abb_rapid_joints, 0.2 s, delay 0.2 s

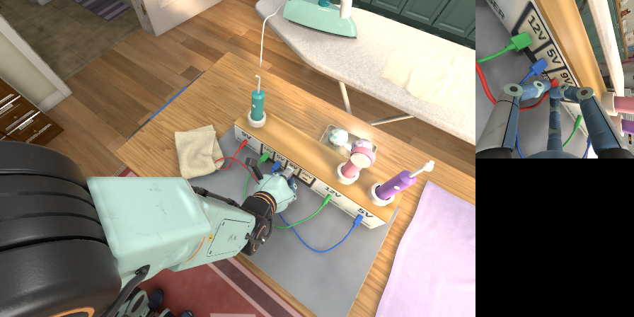R joints 27 56 101 -29 -39 75, 635 -245 66, 82 -8 -57, 18 -91 39, 6, tips 0 -16 145, -2 -1 136, -12 7 144. Torso joints 322. Base. Camera 364 -270 661, 37 25 -89, 51 -86 -3
MoveAbsJ [26.6,56.5,101.2,-29.5,-38.7,75.1], vmax, fine, tool0;
g_MoveTo 5.8;
Set_thumb [0.0,-16.1,144.5];
Set_index [-2.0,-1.1,136.5];
Set_middle [-12.3,7.3,144.3];
Set_torso [321.8];
Set_base [0.0,0.0,0.0];

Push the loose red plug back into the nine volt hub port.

MoveAbsJ [26.4,57.1,100.0,-29.6,-38.3,75.5], vmax, fine, tool0;
g_MoveTo 0.0;
Set_thumb [-1.0,2.9,134.5];
Set_index [-2.7,-0.9,136.5];
Set_middle [4.8,-14.6,128.3];
Set_base [0.1,0.1,0.0];
